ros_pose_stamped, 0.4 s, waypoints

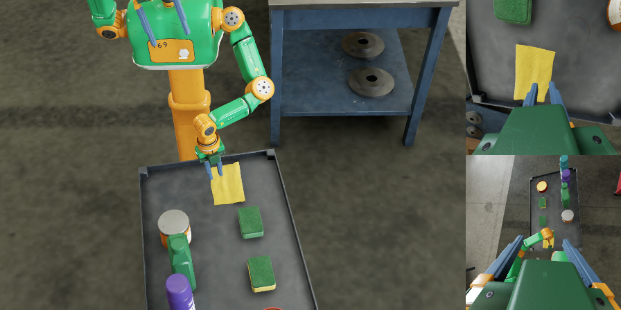R 317 37 1413, 40 31 -87, 6 -95 -31, 80. L 341 121 902, -6 7 -100, 39 -92 -8, 22. Camera 1494 255 2271, -67 -4 -74, -2 100 -4
right_pose: {position: {x: 0.3170, y: 0.0368, z: 1.4127}, orientation: {x: -0.966, y: 0.001, z: -0.205, w: 0.158}}
right_gripper: {position: 0.0800}
left_pose: {position: {x: 0.3413, y: 0.1208, z: 0.9016}, orientation: {x: -0.979, y: -0.200, z: 0.020, w: 0.039}}
left_gripper: {position: 0.0217}

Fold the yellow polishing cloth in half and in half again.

right_pose: {position: {x: 0.3168, y: 0.0367, z: 1.4127}, orientation: {x: -0.966, y: 0.001, z: -0.205, w: 0.158}}
left_pose: {position: {x: 0.3610, y: 0.1388, z: 0.9053}, orientation: {x: -0.901, y: -0.432, z: 0.040, w: 0.015}}
